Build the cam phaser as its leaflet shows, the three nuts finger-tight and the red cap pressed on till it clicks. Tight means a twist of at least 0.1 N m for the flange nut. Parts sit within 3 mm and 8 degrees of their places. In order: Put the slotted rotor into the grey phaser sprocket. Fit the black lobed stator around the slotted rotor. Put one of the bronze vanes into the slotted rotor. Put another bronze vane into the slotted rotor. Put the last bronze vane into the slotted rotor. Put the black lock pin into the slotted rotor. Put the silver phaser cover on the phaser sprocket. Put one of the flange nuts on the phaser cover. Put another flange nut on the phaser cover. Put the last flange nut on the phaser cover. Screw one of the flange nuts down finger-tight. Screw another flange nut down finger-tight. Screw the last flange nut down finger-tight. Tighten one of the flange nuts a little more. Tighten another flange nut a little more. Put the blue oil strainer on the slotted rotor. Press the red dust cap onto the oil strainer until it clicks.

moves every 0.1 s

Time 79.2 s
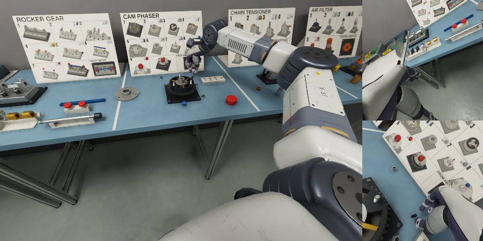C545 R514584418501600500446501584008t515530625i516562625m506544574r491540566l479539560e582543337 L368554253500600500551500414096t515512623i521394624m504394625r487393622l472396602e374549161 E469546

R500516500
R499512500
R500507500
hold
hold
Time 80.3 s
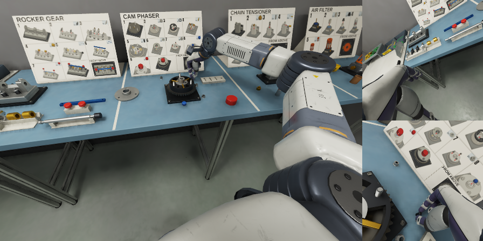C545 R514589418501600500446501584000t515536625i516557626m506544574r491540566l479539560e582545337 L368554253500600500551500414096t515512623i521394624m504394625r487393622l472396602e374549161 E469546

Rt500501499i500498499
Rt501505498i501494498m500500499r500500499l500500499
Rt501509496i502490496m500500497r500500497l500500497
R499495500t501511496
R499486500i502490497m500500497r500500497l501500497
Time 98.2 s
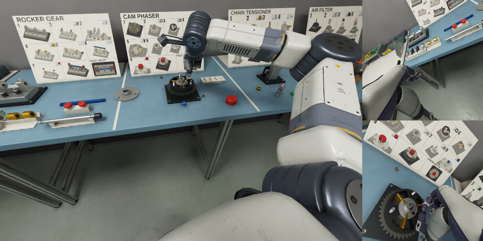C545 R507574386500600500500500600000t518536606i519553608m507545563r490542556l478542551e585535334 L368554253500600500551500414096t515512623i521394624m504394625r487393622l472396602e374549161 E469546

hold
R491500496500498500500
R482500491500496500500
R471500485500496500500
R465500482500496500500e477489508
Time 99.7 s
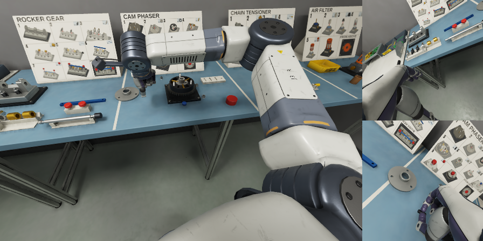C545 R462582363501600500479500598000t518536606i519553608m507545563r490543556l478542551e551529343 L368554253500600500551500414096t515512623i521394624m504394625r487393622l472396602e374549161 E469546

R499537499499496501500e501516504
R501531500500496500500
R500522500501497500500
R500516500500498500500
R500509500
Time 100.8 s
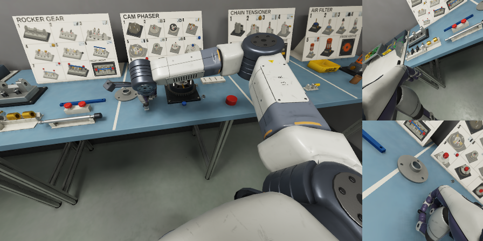C545 R461596363500600500474500597000t518536606i519554608m507545563r490543556l478542551e551537344 L368554253500600500551500414096t515512623i521394624m504394625r487393622l472396602e374549161 E469546

Rt500500501i500499500
Rt500498500i500502500
Rt500496501i499505500
Rt500492499i499511499m500500502r500499502l500499501
Rt500492500i499512500m500500506r501497503l501497503
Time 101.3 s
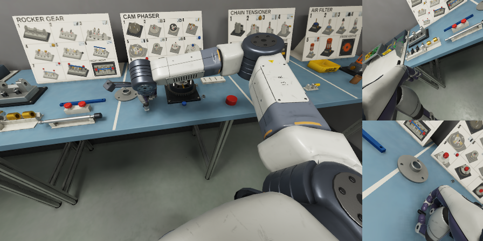C545 R461596363500600500474501597004t517532607i518558607m507545563r490542556l478542551e551537344 L368554253500600500551500414096t515512623i521394624m504394625r487393622l472396602e374549161 E469546

Rt500497500i499510500m500498507r500498506l500499504
Rt500501500i499506500m500499507r500499504l501498504
R500500500499500506500t500502500m500500505r500500503l501499506
R501501501496500515500i499501500m500500504r500500502l501499504
R503501501494500523500i500497500r500500502l500500503
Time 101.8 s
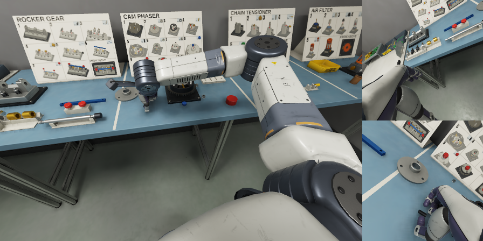C545 R461596363491600497474500597012t517529606i517569607m507544573r490540562l479539558e556539344 L368554253500600500551500414096t515512623i521394624m504394625r487393622l472396602e374549161 E469546

R504501501493500526500i500496500r500500502
R503501501493500526500t500501500i500499500r500500503e542519492
R502502501493500526500t500504499i500498499m500500498r500501500l501500499
R501502500494500520500t500505499i500497499m500500497r500500497l501501497
R501501500497500511500m500500497r500500497
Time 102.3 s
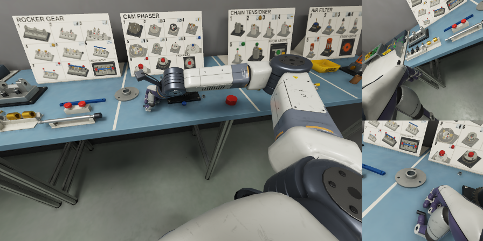C545 R461596363452587487474500597008t518532605i518565607m507543573r490540564l479539558e575549341 L368554253500600500551500414096t515512623i521394624m504394625r487393622l472396602e374549161 E469546

Rm500500497r500500497
Rt500496501i500501501m500500503r500501504l500499503
hold
Rr500501505
Rr500500504l500500502
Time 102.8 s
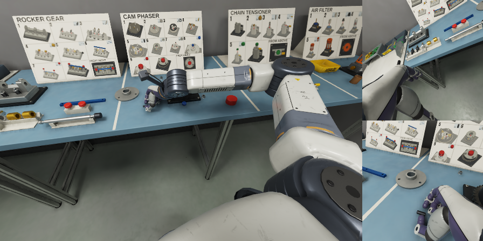C545 R461596363448584486474500597008t518531606i518564607m507543574r490541566l479539559e576550340 L368554253500600500551500414096t515512623i521394624m504394625r487393622l472396602e374549161 E469546

Rl500500501
Rt500502500i500498500r500499501
Rt500504500i500496500r500500499l500500499
Ri500496500
Rt500503500i501496500
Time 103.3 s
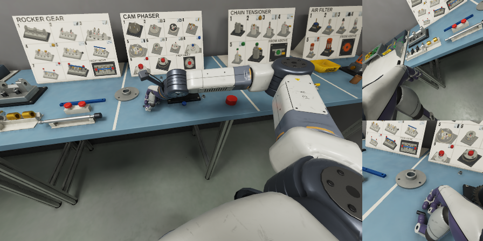C545 R461596363448584486474500597003t518534606i518561607m507543574r490540567l478539559e576550340 L368554253500600500551500414096t515512623i521394624m504394625r487393622l472396602e374549161 E469546

R500501500i501496500r500500499
Rt500502500i501496500
Rt500497500i500496500
Ri500496500
Ri500496500
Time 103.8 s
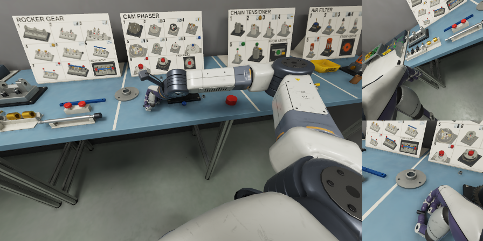C545 R461596363448584486474500597002t518532606i519555608m507543574r490540566l478539559e576550340 L368554253500600500551500414096t515512623i521394624m504394625r487393622l472396602e374549161 E469546

Ri501496500
Rt500502500i500499500r500500499
R500501500499500500500t500505499i500498498m500500497r500500497l501501498
Rt500506498i500497498
R500500500t500505498m500500497r500500497l501501497
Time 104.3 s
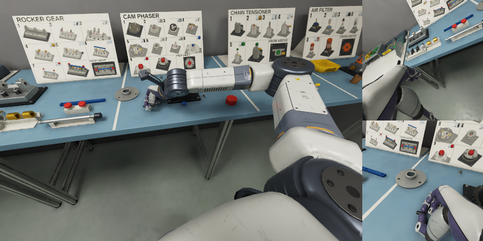C545 R461596363448584485474501597000t518535606i519553607m507543572r490540564l479540557e576550340 L368554253500600500551500414096t515512623i521394624m504394625r487393622l472396602e374549161 E469546

R500498500i501496498m500500497r500500497
R500497500t500504499m500500497r500500497l500500498
R500496500t500502500i501497499m500500497r500500497l500500498
R499495500502500493500m500500497r500500497l500500498
R499495500505500482500m500501498r500501498
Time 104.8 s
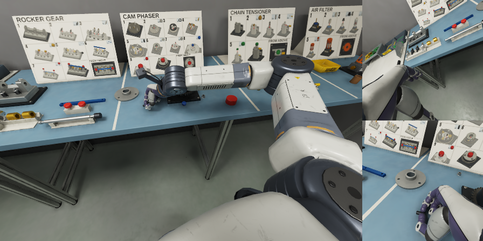C545 R461594363454588487474501597000t518535606i520553608m507543567r490540560l479540554e574548340 L368554253500600500551500414096t515512623i521394624m504394625r487393622l472396602e374549161 E469546

R498496500507500476500t500502499
R498497499507500473500t500503499i500497498e461475508
R499497499507500473500
R500497499508500473500t500504498i500496497m500500499l500501499
R499498499508500473500t501504498r499501498e456478501
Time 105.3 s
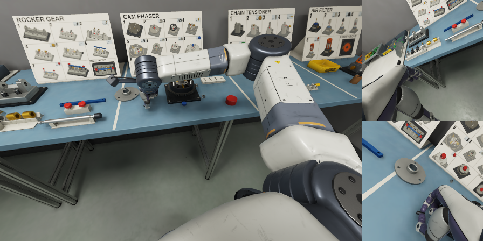C545 R462594363499600499474500597000t517535606i519553608m507544566r490541559l479541553e555537344 L368554253500600500551500414096t515512623i521394624m504394625r487393622l472396602e374549161 E469546

R498498499507500473500m500501498l500501498
R498499499507500474500m500501498r500501498
R499499499507500474500m500501498r500501498
R499499499507500474500t500502499i501497498m500500499r500501499e454487491
R498499499507500473500i501498499m500499501r500500501l500500501
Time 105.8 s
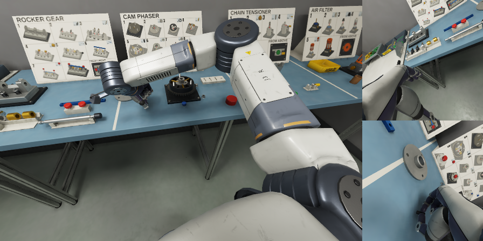C545 R464592363544589511474500597000t518535606i519553608m507545564r490543557l478541552e532529342 L368554253500600500551500414096t515512623i521394624m504394625r487393622l472396602e374549161 E469546

R498500499508500473500m500499503r500499503l501499502
R498501499508500474500
R499502500507500474500
R499503500507500474500
R499503500505500481500
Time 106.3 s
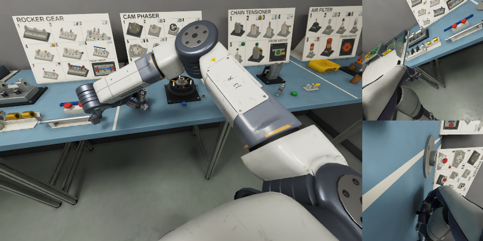C545 R464592363579557521475500597000t518535606i520553608m507544567r490542559l479540554e510530335 L368554253500600500551500414096t515512623i521394624m504394625r487393622l472396602e374549161 E469546

R499502500e486500493
R501502500m500500501r500500501l500500501e497498498
R501502500
R500502500500499500500
hold
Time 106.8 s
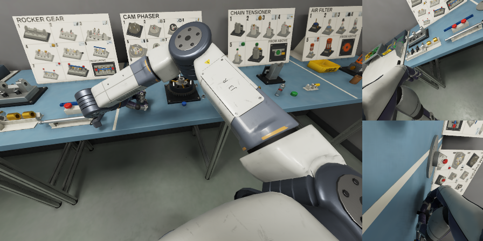C545 R464592363581554522474500597000t517535606i520553608m507544568r490542560l479540555e506530333 L368554253500600500551500414096t515512623i521394624m504394625r487393622l472396602e374549161 E469546

hold
hold
Rt501501500
Rt500501500i500499500
Rt500498500i500502500
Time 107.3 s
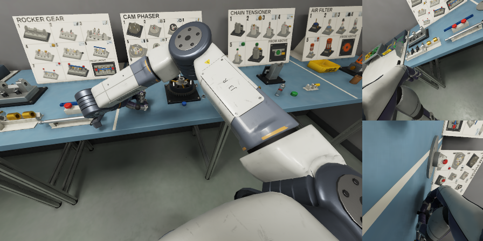C545 R464592363581554522474500597000t518535606i520553608m507544568r490542560l479540555e506530333 L368554253500600500551500414096t515512623i521394624m504394625r487393622l472396602e374549161 E469546

Rt500496501i500504500
Rt500493500i499510500m500500501r500500501
Rt500496500i499510500m500499503r500500502l500500502
Ri498507500m500499505
Rt500501500r500500502
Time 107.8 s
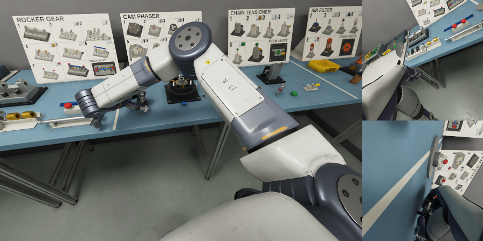C545 R464593363581554522474500597009t517529606i518564608m507543571r490542562l478540556e506530333 L368554253500600500551500414096t515512623i521394624m504394625r487393622l472396602e374549161 E469546

R499498500m499500503r500500502l500500502
R497492499m499500502r500500502
R496485499r500500502
R500480500l500500501
R504479501499500503500r500499501
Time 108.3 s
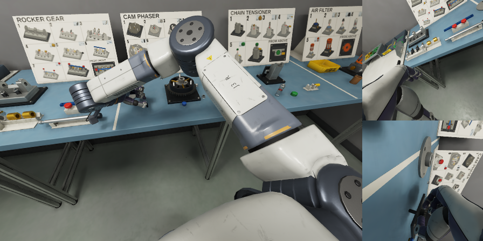C545 R464586363581554522474500597009t518530606i518564608m506543574r490541565l478540558e507527333 L368554253500600500551500414096t515512623i521394624m504394625r487393622l472396602e374549161 E469546

R504483501495498512500r500499501
R502487500492497521500l501499501
R501490499491496526500e545491513
R501491499491496526500e546494511
R501491500490496526500e548499511
